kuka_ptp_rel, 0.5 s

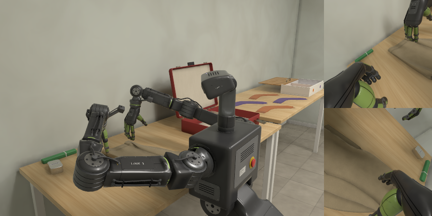R joints 98 6 -69 43 89 -103 -50, 574 -72 126, -1 -43 -90, 0 90 -43, 96, tips 15 -12 123, 21 106 124, 4 107 125, -13 106 121, -28 104 102. L joints 116 64 -92 109 94 -71 39, 479 240 164, -5 -17 -98, -98 21 1, 46, tips 15 -16 124, 21 -77 125, 4 -78 125, -13 -78 122, -27 -80 109. Torso joints 222. Base. Camera -407 877 628, 63 -73 -26, -76 -65 -2

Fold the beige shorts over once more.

R: PTP_REL {A1 0.03, A2 -0.13, A3 -0.03, A4 -0.16, A5 -0.03, A6 0.00, A7 -0.04}
R: GRIP(95.7)
L: PTP_REL {A1 -0.03, A2 0.08, A3 0.00, A4 -0.02, A5 0.03, A6 0.03, A7 -0.09}
L: GRIP(46.1)
SET_base({forward 8.2, left 14.7, turn_left -3.49})
